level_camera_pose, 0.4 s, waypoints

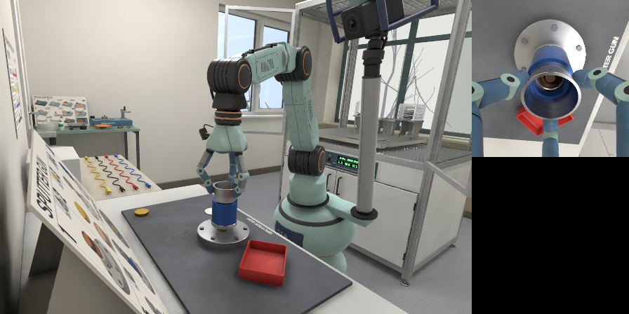R -14 216 611, 0 100 1, 98 0 22, 51, tips 0 -33 146, 29 17 146, -29 17 146. Base. Camera 351, 1 23 97, 100 -5 0
R497554403500600501598500522051t500500500i500500500m500500500 B500500500

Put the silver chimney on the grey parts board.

R496548405500600501598499519036t500515495i482489493m518489493
